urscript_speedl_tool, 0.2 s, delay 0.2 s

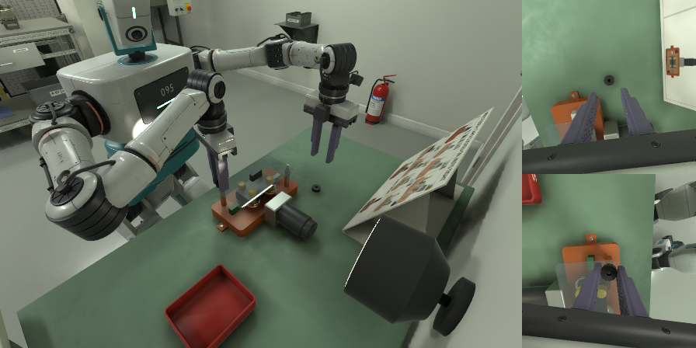R -111 459 523, 0 100 1, -57 0 82, 26. L 170 433 611, 0 100 0, 71 0 -71, 40. Base. Camera 575, -1 64 77, 100 1 0

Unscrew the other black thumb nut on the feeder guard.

speedl(in_tool([0.000, 0.000, 0.000, 0.00, 0.00, 0.00]), a=5) # right
rq_move(172) # right
speedl(in_tool([0.000, 0.000, 0.000, 0.00, 0.00, 0.00]), a=5) # left
rq_move(175) # left
set_base([0.000, 0.000, 0.00])
